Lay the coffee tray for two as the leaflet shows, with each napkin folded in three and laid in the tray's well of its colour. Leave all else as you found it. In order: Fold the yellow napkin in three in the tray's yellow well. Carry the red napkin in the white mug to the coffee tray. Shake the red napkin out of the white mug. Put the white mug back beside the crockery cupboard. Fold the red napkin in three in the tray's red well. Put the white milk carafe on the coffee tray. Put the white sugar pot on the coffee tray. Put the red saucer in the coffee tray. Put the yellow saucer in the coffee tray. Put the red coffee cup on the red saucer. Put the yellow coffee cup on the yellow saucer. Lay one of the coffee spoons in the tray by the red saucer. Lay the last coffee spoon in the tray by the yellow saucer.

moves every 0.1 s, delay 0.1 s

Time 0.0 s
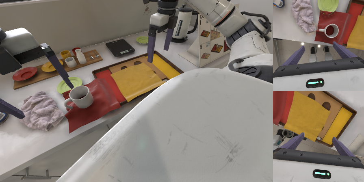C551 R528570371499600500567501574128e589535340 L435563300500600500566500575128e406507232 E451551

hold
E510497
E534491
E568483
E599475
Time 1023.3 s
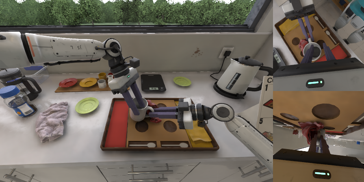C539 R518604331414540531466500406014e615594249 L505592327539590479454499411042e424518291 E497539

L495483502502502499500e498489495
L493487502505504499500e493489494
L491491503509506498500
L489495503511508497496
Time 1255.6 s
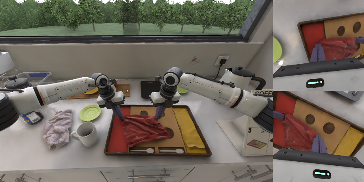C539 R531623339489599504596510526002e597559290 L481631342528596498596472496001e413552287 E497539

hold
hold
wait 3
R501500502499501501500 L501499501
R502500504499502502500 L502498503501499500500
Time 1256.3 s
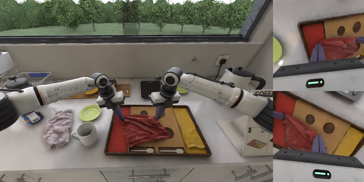C539 R531623339489599504596510526001e597559290 L481631342528596498596472496001e413552287 E497539

R504501508500503503500 L504497506501499501500
R506501511500504504500 L506496507502499502500
R507501513499505505500 L507494508
R506501513498506505500 L507494509502499501500
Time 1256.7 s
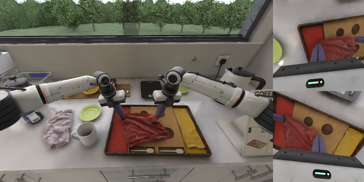C539 R532620349484599504597515520001e597557295 L482626350526596501596474497001e415548295 E497539

R506500513499506505500 L506494510502498501500
R506500513499505505500 L506495510503498501500
R508500513500504504500 L507496510502499501500
R508501514500503503500 L507498511501499501500
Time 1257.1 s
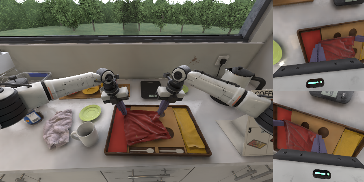C539 R536624349477597503597523512001e599561289 L486627349525597504597475498001e420550290 E497539

R509501514 L507499512
R508501513 L507499512
R508500512 L507500512
R508501511 L506500511
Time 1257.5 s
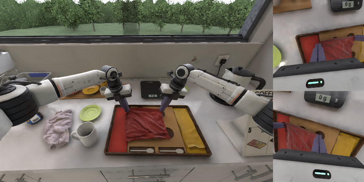C539 R539624355475597503596525511001e597560290 L489626354524597505597476499001e427550292 E497539

R507501508 L504500508
R504500505 L503500506
R502500503
R501500501
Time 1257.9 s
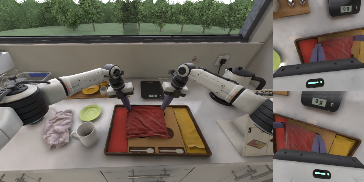C539 R542624358475597503596525511001e596560290 L491626357524597505597476499001e432550293 E497539

hold
hold
R501500500 L499500500
R502500500 L498500500
hold
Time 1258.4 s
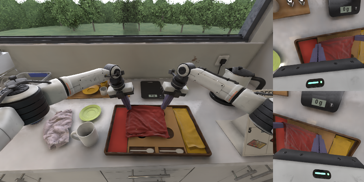C539 R541621363475597503596525510001e595557296 L490623363524597505597476499001e430547299 E497539

L498500500
R502500500 L498500500
L498500500
R502500500
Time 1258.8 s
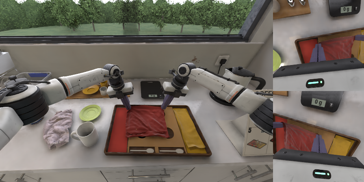C539 R542624358475597503596525511001e596560290 L490626357524597505597476499001e431550292 E497539

hold
hold
R503501501 L499501501
R504502501500501500500 L501501502
R505503502500502500500 L504502502501500500500
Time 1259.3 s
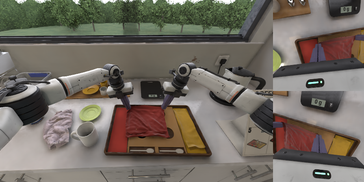C539 R542621364474597503596525510001e595557295 L490623363525597505597475498001e430547299 E497539

R508503503501503500500 L506503503502500500500
R509504504501503500500 L507504505503500500500
R509504504501503501500 L507504506
R509504504501503501500 L507504505502500500500
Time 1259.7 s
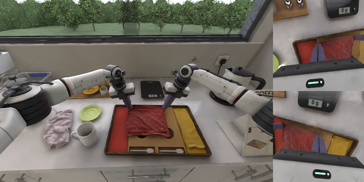C539 R545623365474596505596526508001e597558294 L493624365525597507597475497001e433548299 E497539

R510505504501503500500 L508504505503500499500
R510505504501503500500 L507504505
R509504504501503501500 L507504505502500500500
R509504504501503501500 L508504505502500500500
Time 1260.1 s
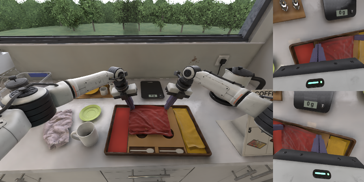C539 R548625366473596508596527504001e598559293 L496626367526596510596474496001e436549299 E497539

R509504504501503500500 L507504505502499500500
R507503503 L505503504
R504501501500501500500 L502502503501500500500
hold
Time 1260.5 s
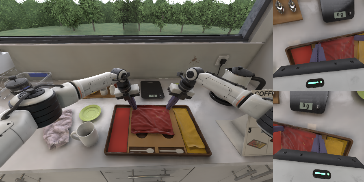C539 R551626368472596510596528502001e599559292 L499627369527596512596474496001e438550299 E497539

R501501500
hold
hold
R500500500500500500515 L499501500500500500514
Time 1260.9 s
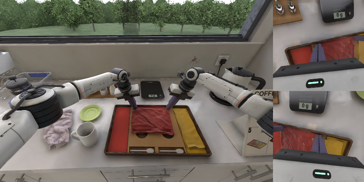C539 R551626368472595510596528501001e599559292 L499627369527595512596473495001e438550299 E497539

hold
hold
hold
hold
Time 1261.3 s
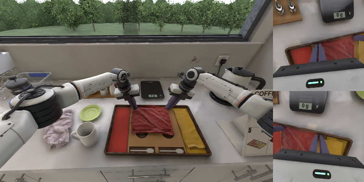C539 R551626368472595510596528501016e600559292 L499627369527595513596473495015e438550299 E497539

hold
R499500501 L500502500
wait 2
R500500500
hold
L500501500
R501497500e502495500 L499498500
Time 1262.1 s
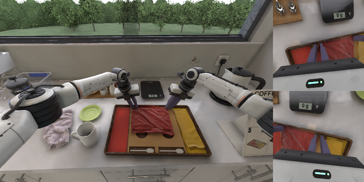C539 R551626368472595510596528501016e599559292 L499627369527595512596473495015e438550299 E497539

R502492500 L498494499
R502485499 L498487495501500500500
R500483498499500499522 L498483490502499501516
R495486498498501496500 L501485482506499504500
